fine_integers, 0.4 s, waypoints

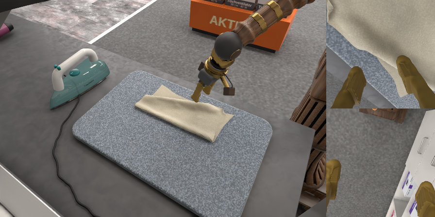R 364 24 1151, 0 0 -100, 0 100 0, 100. L 475 526 1003, 27 0 -96, 26 96 7, 44. Camera 281 1039 1532, 38 -55 -75, -84 -54 -3
36355,2431,115080,7,31395,-60,10000,47481,52650,100272,3981,28473,506,4374

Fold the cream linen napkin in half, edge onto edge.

36355,2447,115080,8,31396,-59,10000,61543,57974,99624,-2822,25871,970,4374
